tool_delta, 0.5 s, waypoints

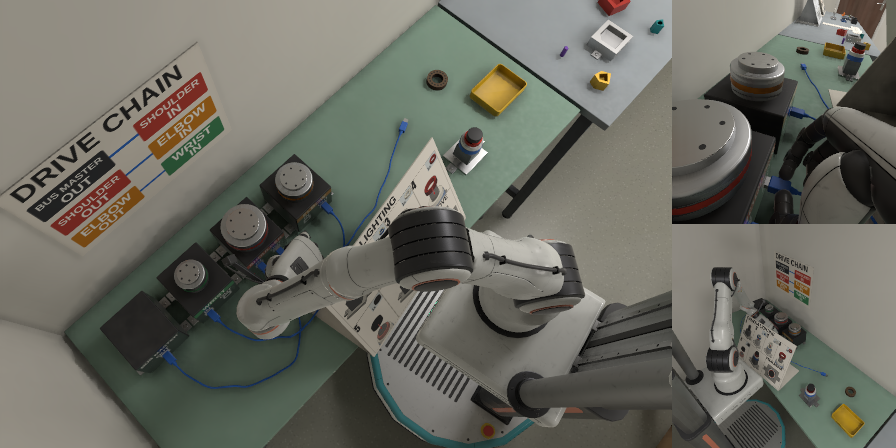R -137 1211 356, -30 91 29, 73 3 68, 3, tips 22 48 154, 28 82 157, 9 64 89, -14 61 80, -31 59 72. Base. Camera 1245, -1 94 34, 100 1 0

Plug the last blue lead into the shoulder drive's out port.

R493500499502494499504t500497500i500502499m500499500r500500500l501500500 B500500500
